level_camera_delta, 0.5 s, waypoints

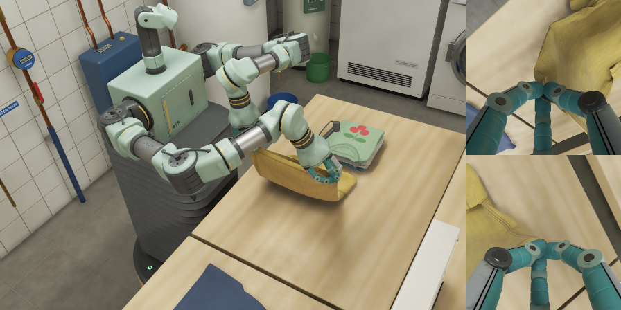R 190 895 909, 52 85 -5, -5 -3 -100, 0, tips 0 -4 146, 2 6 145, -10 -1 148. L -27 894 1062, 14 98 -10, 63 -1 77, 0, tips 0 9 148, 7 -4 148, -7 -5 148. Base. Camera 1900, -6 65 75, 100 9 0

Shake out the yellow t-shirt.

R478539462503507510535t500524483i475481476m535486471 L480541464500501505539t500471480i466520468m534520470 B500500500
